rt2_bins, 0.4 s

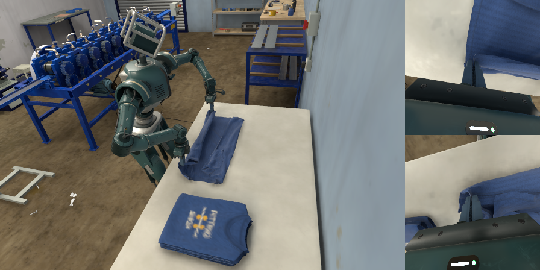R 302 -281 876, -3 -1 -100, 1 100 -1, 2. L 324 309 868, 1 -1 -100, -2 -100 1, 3. Base. Camera 751 -1270 1817, -25 77 -58, 96 26 -7

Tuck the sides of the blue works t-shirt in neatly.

0 113 125 132 128 136 129 255 111 128 132 128 128 128 255 128 128 128
